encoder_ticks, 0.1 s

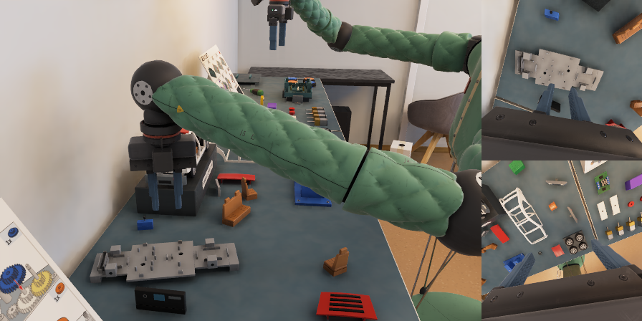R joints 91 27 -65 99 -84 115 -106, 739 -36 1187, 0 0 -100, 0 -100 0, 110. L joints 58 70 -40 83 76 -107 -57, 751 730 987, 0 0 -100, -89 -45 0, 29. Torso joints 605. Camera 418 1312 1336, 29 -88 -38, -95 -32 1
3089,2359,1314,3180,1088,3360,838,110,2704,2845,1588,2993,2917,834,1402,29,605

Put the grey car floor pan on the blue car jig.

3089,2359,1314,3179,1088,3360,838,110,2704,2844,1588,2992,2918,834,1402,24,605
